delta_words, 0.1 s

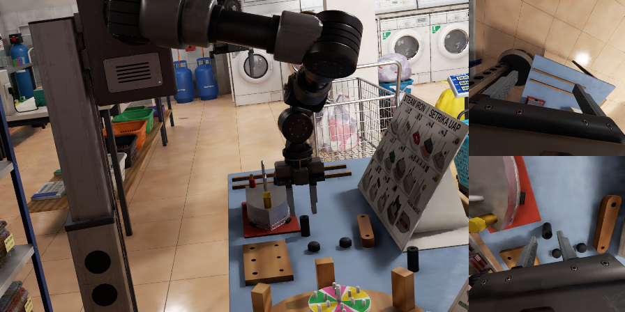R 103 513 1232, 0 100 0, 100 0 -1, 40. L -32 254 1805, 0 100 0, 99 0 17, 110. Base. Camera 582, -3 28 96, 99 12 0

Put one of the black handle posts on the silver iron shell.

R down 21 away 2 tipaway 0 L right 0 B500500500
